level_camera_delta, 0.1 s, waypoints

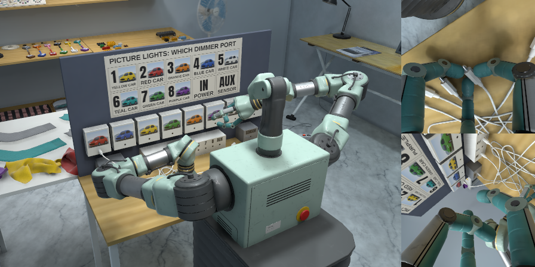R 66 665 1379, -85 49 18, 5 41 -91, 33, tips 0 28 103, 20 11 147, -20 11 147. L -49 925 1186, 0 100 -1, -88 0 -48, 14, tips 0 17 132, 12 -8 132, -12 -7 131. Base. Camera 924, 0 47 88, 100 0 0

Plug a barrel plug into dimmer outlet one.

R500499500501500500499t500500500i500500500m500500500 L500498500500501500497t500498499i499501499m501501500 B500500500
